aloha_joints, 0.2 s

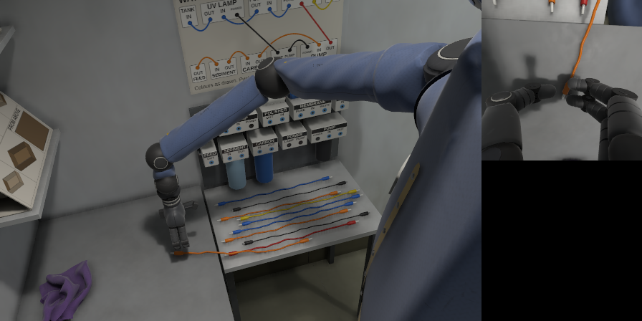R joints 71 32 -103 70 -63 -5 1, 834 -266 815, -3 4 -100, -59 80 5, 17, tips 0 -21 159, 15 19 160, -15 19 160. Torso joints 936. Base. Camera 155 474 1883, 38 -70 -61, -91 -41 -9
[1.241, 0.564, -1.795, 1.217, -1.092, -0.082, 0.021, 0.11, 0.000, -0.021, 0.159, 0.015, 0.019, 0.160, -0.015, 0.019, 0.160, 0.936, 0.000, 0.000, 0.000]

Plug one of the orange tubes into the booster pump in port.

[1.213, 0.543, -1.778, 1.191, -1.083, -0.097, 0.090, 0.11, 0.000, -0.021, 0.160, 0.015, 0.019, 0.161, -0.015, 0.018, 0.160, 0.936, 0.000, 0.000, 0.000]
